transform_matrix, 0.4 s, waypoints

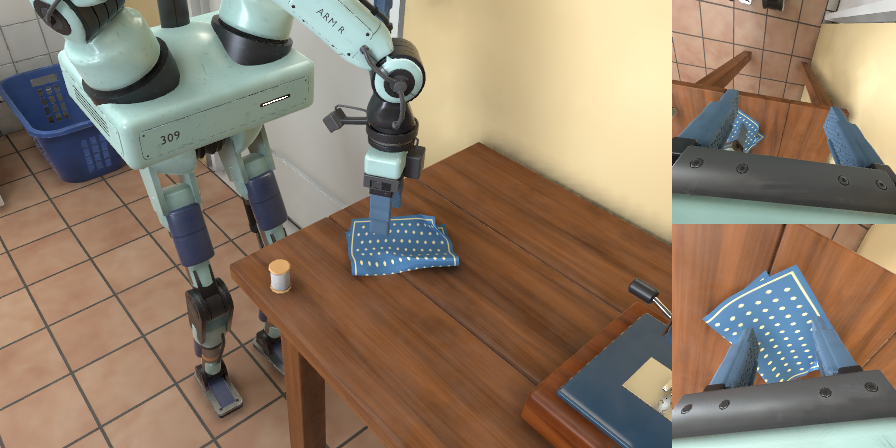R 421 59 49, 1 -1 -100, -55 84 -1, 59. L 216 168 243, 0 0 -100, 0 100 0, 94. Camera 906 -421 591, -60 48 -64, 62 78 0
right matrix: -0.837 -0.548 0.008 0.421 -0.548 0.837 -0.005 0.059 -0.004 -0.009 -1.000 0.049; gripper: 0.059
left matrix: -1.000 0.000 0.000 0.216 0.000 1.000 0.000 0.168 0.000 0.000 -1.000 0.243; gripper: 0.094

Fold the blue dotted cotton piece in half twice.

right matrix: -0.620 -0.785 0.013 0.421 -0.785 0.620 -0.010 0.060 0.000 -0.016 -1.000 0.030; gripper: 0.062
left matrix: -1.000 0.000 0.000 0.216 0.000 1.000 -0.001 0.168 0.000 -0.001 -1.000 0.243
